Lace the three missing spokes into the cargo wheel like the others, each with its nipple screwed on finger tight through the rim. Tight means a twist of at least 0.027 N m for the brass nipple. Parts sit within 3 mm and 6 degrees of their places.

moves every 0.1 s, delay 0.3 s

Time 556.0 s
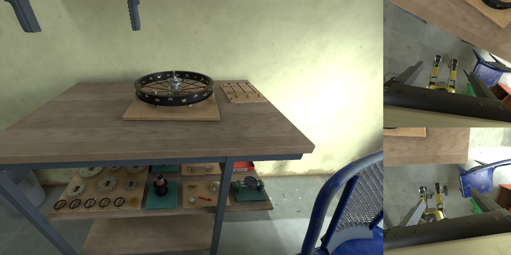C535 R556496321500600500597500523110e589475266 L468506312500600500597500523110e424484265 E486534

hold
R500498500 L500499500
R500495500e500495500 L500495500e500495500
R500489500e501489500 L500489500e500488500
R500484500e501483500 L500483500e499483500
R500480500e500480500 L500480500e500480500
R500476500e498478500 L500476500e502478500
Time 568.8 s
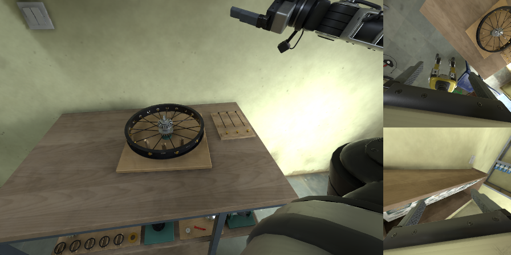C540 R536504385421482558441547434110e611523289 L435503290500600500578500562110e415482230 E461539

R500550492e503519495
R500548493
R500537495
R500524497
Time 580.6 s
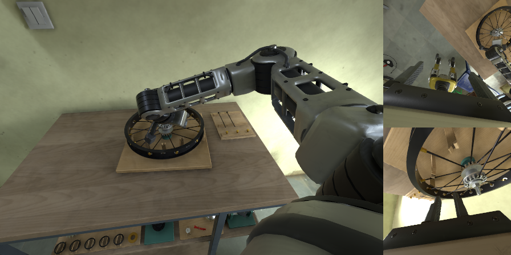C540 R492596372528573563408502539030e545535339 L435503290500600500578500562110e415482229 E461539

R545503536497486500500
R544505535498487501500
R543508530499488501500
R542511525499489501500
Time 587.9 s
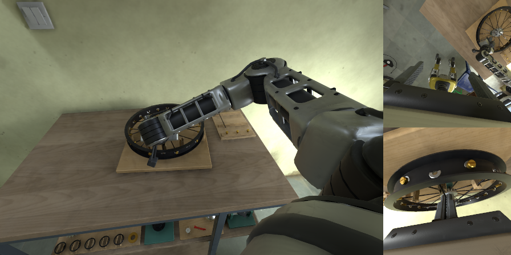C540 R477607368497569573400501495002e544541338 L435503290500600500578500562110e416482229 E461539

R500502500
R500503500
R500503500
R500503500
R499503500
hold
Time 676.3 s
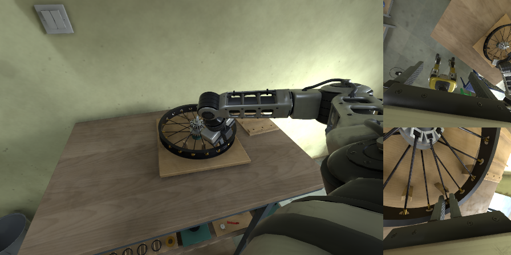C540 R532612362534590526566457562012e580549327 L435504290500600500578500562110e415483230 E461539

R499501497462492533500
R499500497461493536500
R499500498463493535500
R499499498469494530500
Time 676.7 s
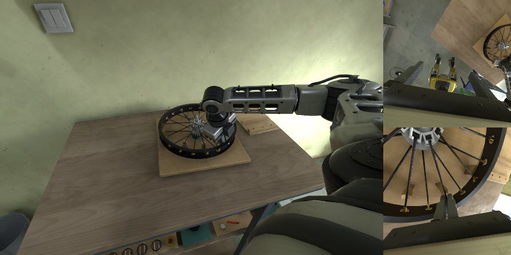C540 R532611362522596515569474568004e585545324 L435504290500600500578500562110e415482230 E461539

R500499499477495522514
R501500500493498507508
R501500500510502491500
R502501500524505477500
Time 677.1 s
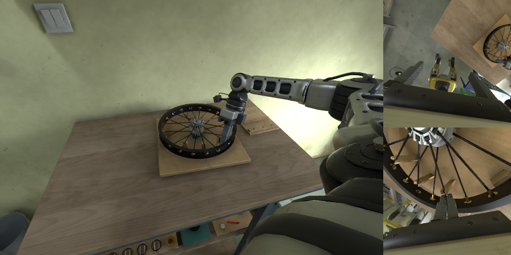C540 R531611361474589463556545569004e586546323 L435504290500600500578500562110e415482230 E461539

R502501500532507469500
R503501501536507466500
R503501502538508464500e485506510
R502500502536508467500
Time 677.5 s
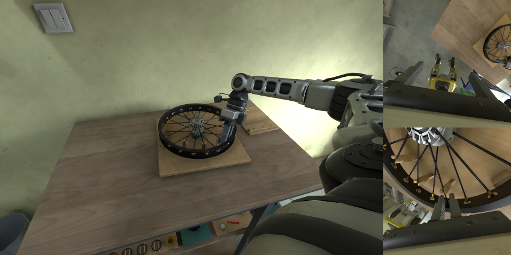C540 R531611361476591466558541571013e587545322 L435504290500600500578500562110e415482229 E461539

R502498502530506474500
R501499501520504483500
R501499500509502492500
hold
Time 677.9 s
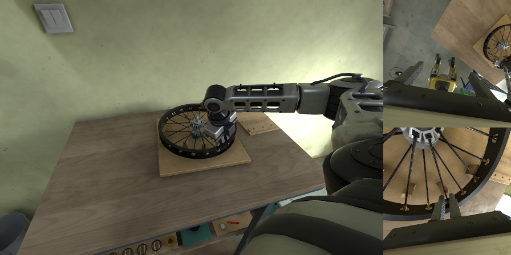C540 R532612362526595518568469566012e583547326 L435504290500600500578500562110e415482230 E461539

hold
R500502499491498507488
R499503499480496516500
R500503498470494526500
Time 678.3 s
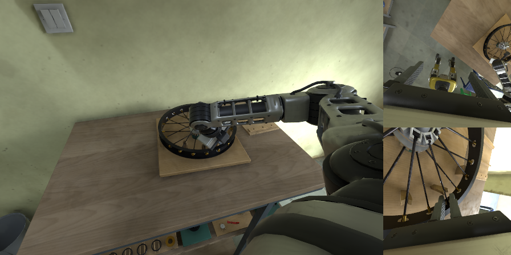C540 R533611363546580538561440552012e577551328 L435504290500600500578500562110e415482230 E461539

R499502498463493533500
R499502497461493535500
R499501498463493535500
R499500498468494531500
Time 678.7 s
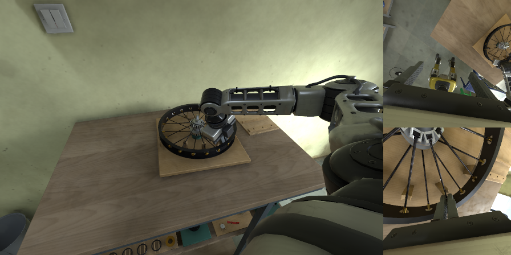C540 R532612362525595517568470567004e584546325 L435504290500600500578500562110e415482230 E461539

R499499499474495525514
R499500500489498511508
R500501500507502494500
R501501500522504479500
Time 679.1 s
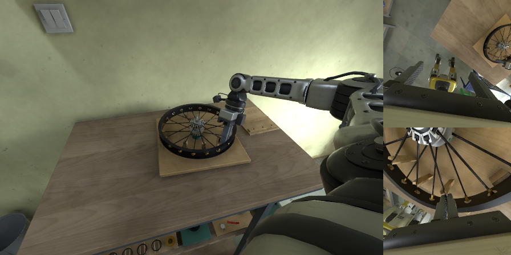C540 R531611361476591466558542570004e586545323 L435504290500600500578500562110e415482230 E461539

R502501501531506470500
R502501502535507467504
R502500502538507465500
R501499503537507466500
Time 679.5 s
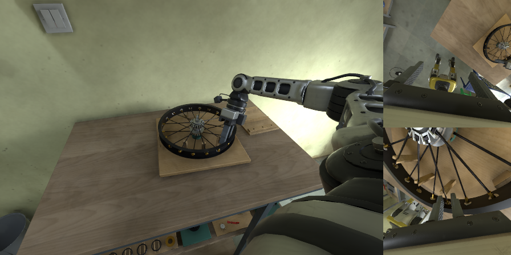C540 R531612361480593470560536572018e587545323 L435504290500600500578500562110e415482230 E461539

R500497503531507473500
R500500501519504484488
R501501501501500500500
R501502499483497514500
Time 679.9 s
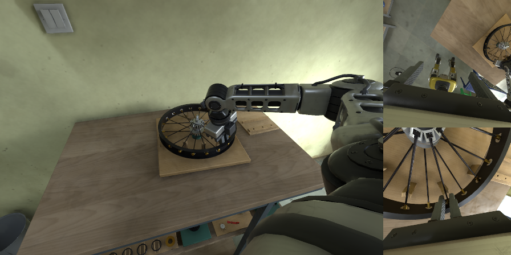C540 R532611362529593522567464565012e583547325 L435504290500600500578500562110e415482230 E461539

R501504498469494526500
R500503497462493533500
R500502497461493535500
R500501497463493535500
